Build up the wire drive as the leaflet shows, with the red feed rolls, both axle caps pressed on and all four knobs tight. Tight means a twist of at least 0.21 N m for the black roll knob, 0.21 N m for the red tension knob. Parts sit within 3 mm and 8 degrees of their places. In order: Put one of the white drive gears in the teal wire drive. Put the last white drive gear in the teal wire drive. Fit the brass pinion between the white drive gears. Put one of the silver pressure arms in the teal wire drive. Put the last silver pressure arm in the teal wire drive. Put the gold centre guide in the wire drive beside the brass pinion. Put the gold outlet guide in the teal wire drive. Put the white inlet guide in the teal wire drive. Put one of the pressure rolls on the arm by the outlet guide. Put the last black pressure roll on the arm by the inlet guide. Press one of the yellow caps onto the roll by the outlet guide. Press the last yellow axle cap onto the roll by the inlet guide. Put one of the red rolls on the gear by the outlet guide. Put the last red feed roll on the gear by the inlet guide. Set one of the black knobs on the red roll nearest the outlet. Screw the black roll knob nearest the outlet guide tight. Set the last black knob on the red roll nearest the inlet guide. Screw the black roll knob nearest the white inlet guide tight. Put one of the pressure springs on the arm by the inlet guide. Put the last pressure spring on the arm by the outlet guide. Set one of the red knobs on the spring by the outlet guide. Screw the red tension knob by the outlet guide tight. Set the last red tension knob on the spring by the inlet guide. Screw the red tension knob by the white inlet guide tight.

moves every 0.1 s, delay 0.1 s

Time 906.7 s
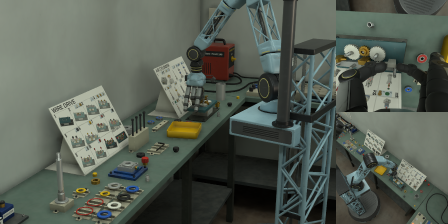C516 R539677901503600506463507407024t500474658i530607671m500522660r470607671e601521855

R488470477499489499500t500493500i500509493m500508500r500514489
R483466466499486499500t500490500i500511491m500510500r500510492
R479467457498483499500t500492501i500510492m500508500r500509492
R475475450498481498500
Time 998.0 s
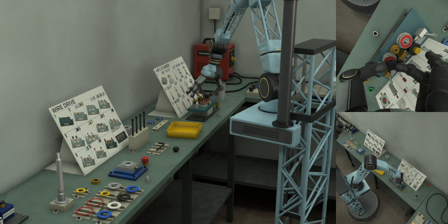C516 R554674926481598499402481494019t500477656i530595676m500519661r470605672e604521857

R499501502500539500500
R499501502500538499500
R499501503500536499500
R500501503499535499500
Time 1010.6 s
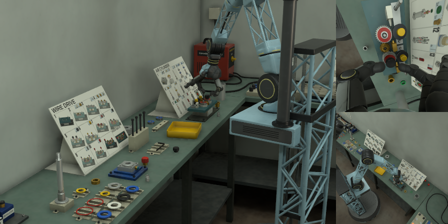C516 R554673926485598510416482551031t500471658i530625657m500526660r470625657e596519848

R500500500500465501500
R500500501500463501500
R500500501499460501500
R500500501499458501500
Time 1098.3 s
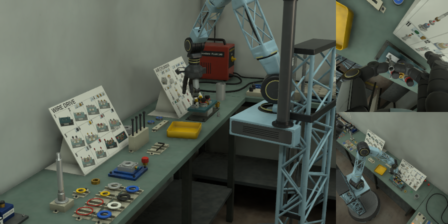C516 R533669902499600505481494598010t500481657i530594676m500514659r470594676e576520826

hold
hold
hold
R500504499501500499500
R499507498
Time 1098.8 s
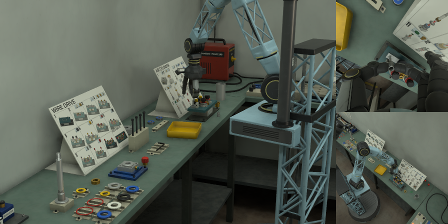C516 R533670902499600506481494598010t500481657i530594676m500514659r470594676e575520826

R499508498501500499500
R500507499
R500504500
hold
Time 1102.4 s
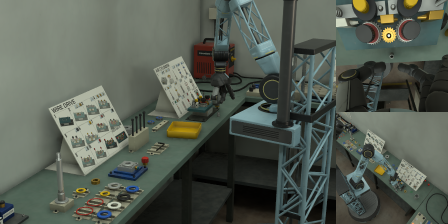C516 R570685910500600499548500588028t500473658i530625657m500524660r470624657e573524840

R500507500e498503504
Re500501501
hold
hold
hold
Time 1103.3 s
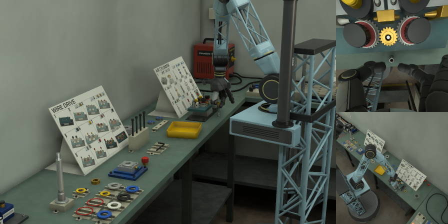C516 R569690910500600500548500588028t500473658i530625657m500524660r470624657e572526843

R500516500
R500515500
R500512500500500500500
R500509500
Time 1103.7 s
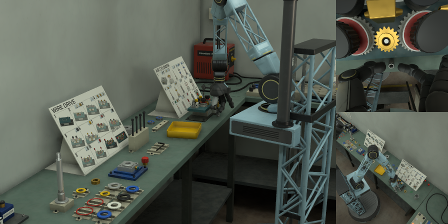C516 R569697911500600500548500588028t500473658i530625657m500524660r470624657e568530849

hold
hold
hold
Rt500504500m500497500
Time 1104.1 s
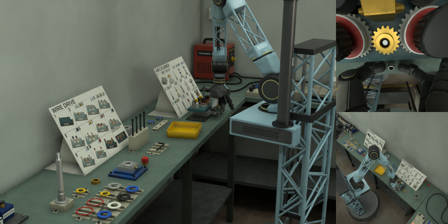C516 R569698911500600500548500588028t500473658i530625657m500524660r470624657e568531850

Rt500505500m500495500
Rt500505500
Rt500504500m500495500
Rm500495500
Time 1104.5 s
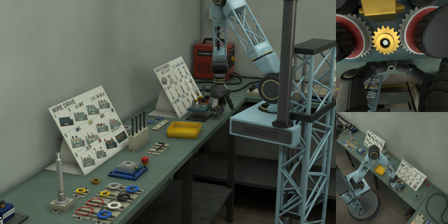C516 R569698911500600500548500588018t500478658i530625657m500520660r470624657e568531850

Rt500503500m500495500
Rt500503500m500495500
Rt500499500m500499500
Rt500502498i500498502m500496497r500498502
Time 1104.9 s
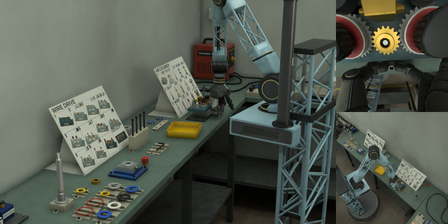C516 R569698911500600500548500588013t500480658i530625657m500516660r470624657e568531850

Rt500505497i500494505m500491495r500494505
Rt500508496i500493506m500488493r500493506
Ri500492506r500492506
Rt500508497i500492506m500488495r500492506
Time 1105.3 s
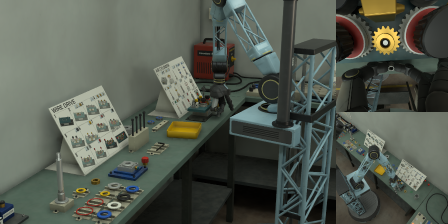C516 R569698911500600500548500588010t500481657i530619662m500514659r470619662e568531850

Ri500492506r500492506
Ri500492505r500492505
Rt500507496i500492505r500492505
Ri500492505m500488493r500492505
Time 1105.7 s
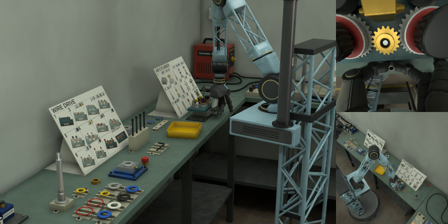C516 R569698911500600500548500588010t500481657i530609669m500514660r470608670e568531850

R500498500i500492505r500492505
R500494499i500492505r500492504
R500486499i500492504r500495503
R500476500r500496502
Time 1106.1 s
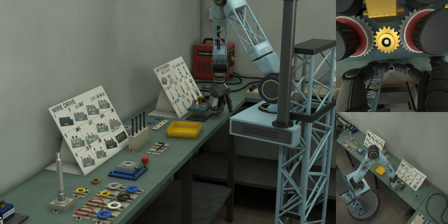C516 R569695911500600500548500588010t500481657i530601674m500514659r470600674e569529847

R500465500i500496501r500496501
R500454501i500496501r500498501
R498449504500502500500i500497501r500498501
R494449510500504500500r500498501
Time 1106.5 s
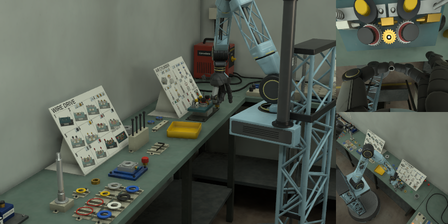C516 R568676911499600501549500587010t500481657i530595676m500514659r470597675e578521835

R487461523499509499500
R478480539499516499500
R471495549499521499500
R470500551500523500500
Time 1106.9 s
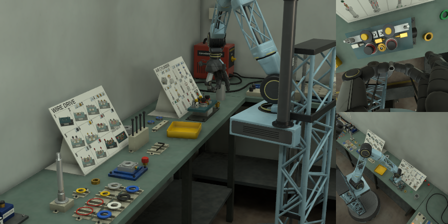C516 R560666926500600500567500574010t500481657i530595676m500514659r470594677e571524836

R474502545500520500500e461528524
R479505536500516500500
R485509524501511501500
R494511510
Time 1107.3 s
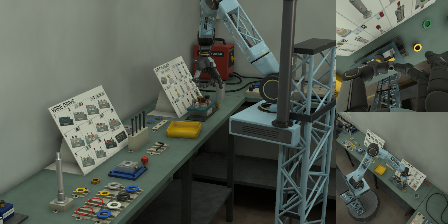C516 R550668942501600499583500555010t500481657i530595676m500514659r470594677e558535846

R500509502
hold
hold
R500500499
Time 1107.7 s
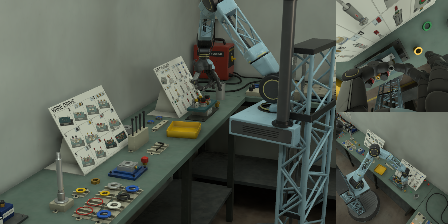C516 R550670942500600500584500555010t500481657i530595676m500514659r470594677e557536847

hold
hold
hold
R500502500501500497500
R498504500503500495500
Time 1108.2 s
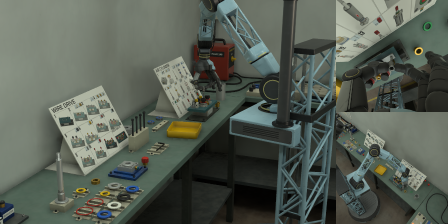C516 R550670942500600500584500555010t500481657i530595676m500514659r470594677e556536846

R497506499502500496500
R500506499
hold
hold
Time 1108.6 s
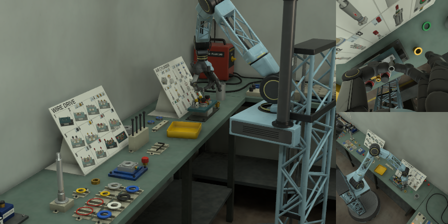C516 R550673942505600502584495555010t500481657i530595676m500514659r470594677e553538845

hold
R500500500
hold
R500504500
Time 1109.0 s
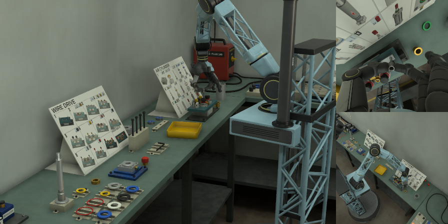C516 R550673942505600502584495555010t500481657i530595676m500514659r470594677e553538845

R500508500
R500512500
R500513500
R499512500
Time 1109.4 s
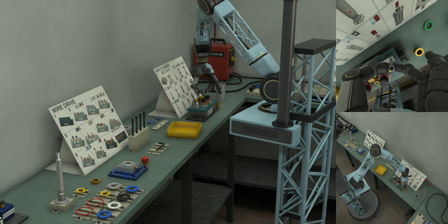C516 R550677942505600502584495555010t500481657i530595676m500514659r470594677e552540848

R499509500t500505498m500490495
R500505500t500502500m500496499
Rt500499500m500499500
Rm500500499
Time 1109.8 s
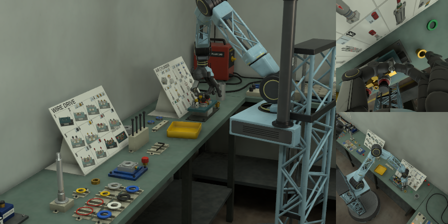C516 R550680942505600502584495555010t500481657i530595676m500514660r470594677e551541849

Rt500499499m500500499
Rt500499499m500501499
Rt500498499m500501499
hold
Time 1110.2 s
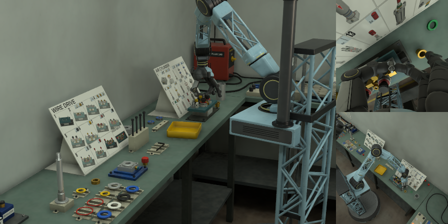C516 R550680942505600502584495555014t500479657i530595676m500516660r470594677e551541849

R500499500m500501499
R500494500m500501500
R500489500t500501501i500509496m500502501r500509496
R500491500i500519490r500517491e508494499
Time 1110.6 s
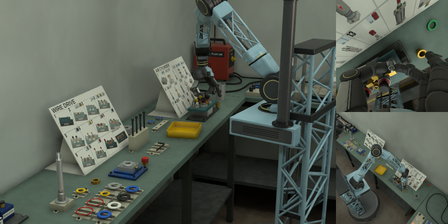C516 R550679942505600502584495555016t500478656i530595676m500517659r470595677e552540848

Ri500520489r500523486e513492504
Rt500500501i500517488r500519487e516492507
Ri500512490r500512491e517492508
Ri500509493m500501500r500508493e517492508
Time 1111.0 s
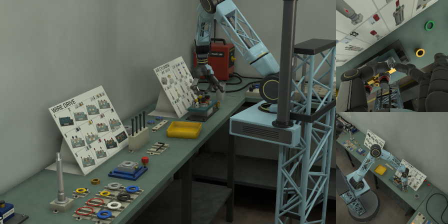C516 R550677942505600502584494555017t500479657i530615665m500518660r470616664e557537849

Ri500506495e516493508
Re515494508
Ri500501499e516494507
Rr500501499e516494508
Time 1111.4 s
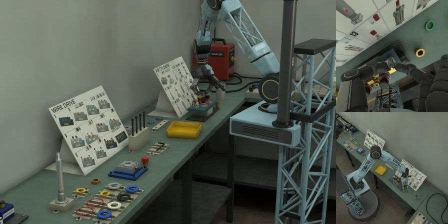C516 R550677942505600502584494555018t500478658i530624658m500519660r470624658e563534853

Re515495508
Re515495507
Re515496507
Re514496507
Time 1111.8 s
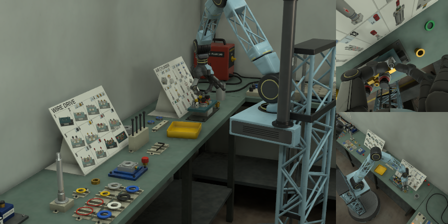C516 R550677942505600502584494555018t500478658i530624657m500519660r470624657e570532856

Re514496508
Re515497508
Re515497507
Re514498507
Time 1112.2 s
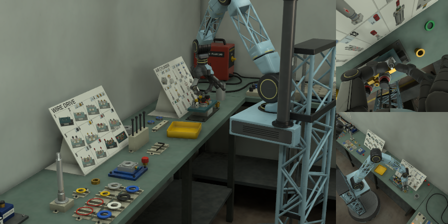C516 R550677942505600502584494555018t500478658i530624657m500519660r470624657e576531859

Re513498507
Re513498508
Re514498508
Re514499507
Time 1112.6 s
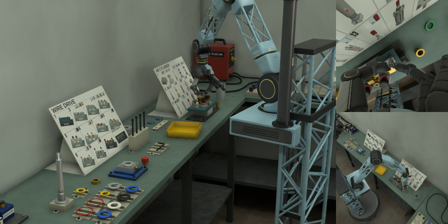C516 R550677942505600502584494555018t500478658i530624657m500519660r470624657e582530862

R500494501t500497500m500504500e513498504
R499483503t500493500m500507500e511494497
R497472509501499501500t500490500m500510500
R493464517502497502500
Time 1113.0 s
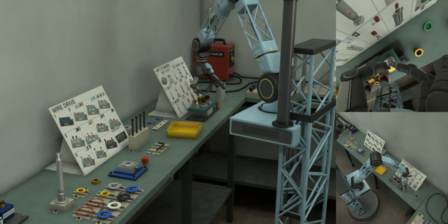C516 R549672943505600503583494555026t500475658i530624657m500524660r470624657e588528863

R491460524503495503500
R490457527503495503500t500498500
R490455528503495503500
R489455528503495503500
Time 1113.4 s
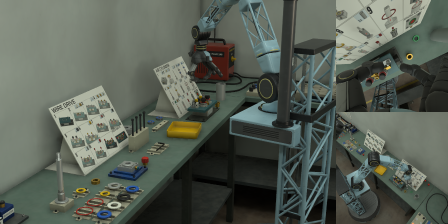C516 R546656952501600507580495559038t500469658i530624657m500530660r470624657e591526861

R488457528503494504500
R485459530503494504500
R480464533503494504500
R474472535504494504500
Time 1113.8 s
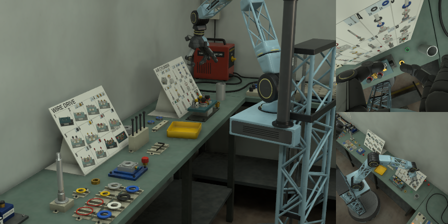C516 R540637965495599511575497566038t500468658i530624657m500530660r470624657e593526862

R468482536504495504500
R464491537503495504500e489522529
R463498539503494504500
R468500543503494505500
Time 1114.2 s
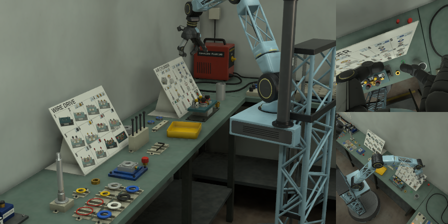C516 R525628983488598515568497573038t500468658i530624657m500530660r470624657e587536876

R477501546503495505500
R491502551504495505500
R501502554504495505500
R505501553503495505500
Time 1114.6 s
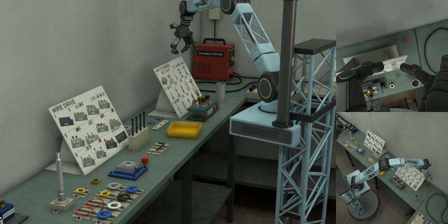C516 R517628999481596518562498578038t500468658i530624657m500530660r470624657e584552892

R504502547502496504500
R500503536502497504500
R496502526502498503500
R495500521502498502500
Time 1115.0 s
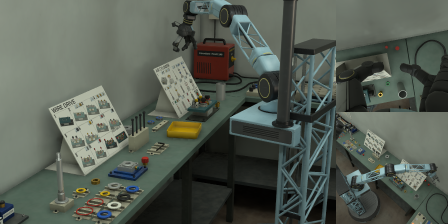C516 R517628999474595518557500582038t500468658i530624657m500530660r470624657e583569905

R495501521502498502500
R496505520501498502500
R496512516
R495520513501499501500
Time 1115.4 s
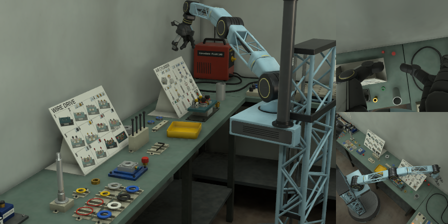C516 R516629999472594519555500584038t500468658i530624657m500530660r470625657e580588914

R495521511501499501500
R497520509501499501500
R497527507
R499528503
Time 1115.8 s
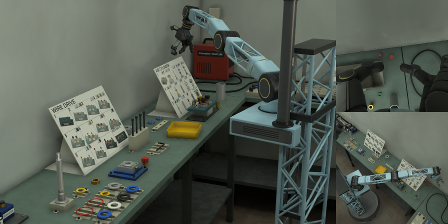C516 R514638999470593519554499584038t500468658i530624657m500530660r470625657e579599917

R500528500
R500535500
R501546500
R501552500
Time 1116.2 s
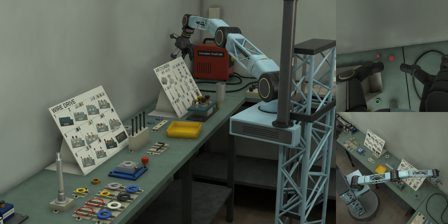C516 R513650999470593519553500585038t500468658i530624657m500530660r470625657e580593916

R500554500
R499550500
R499543500
R500531499
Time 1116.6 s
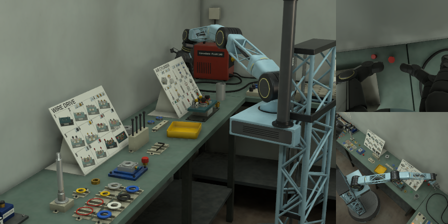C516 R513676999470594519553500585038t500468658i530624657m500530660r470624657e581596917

R500521499
R500512500
hold
hold
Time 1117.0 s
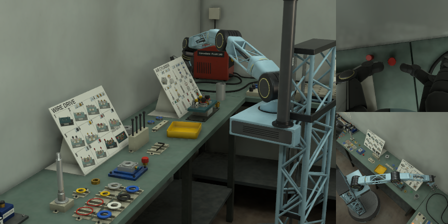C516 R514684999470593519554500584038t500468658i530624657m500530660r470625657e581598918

hold
hold
hold
R499504500500501501500
R499508501500502501500
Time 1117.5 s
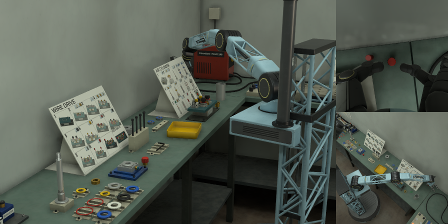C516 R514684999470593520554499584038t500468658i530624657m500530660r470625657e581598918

R498514503500503500500
R497517503500503500500
R498518502
R500514501
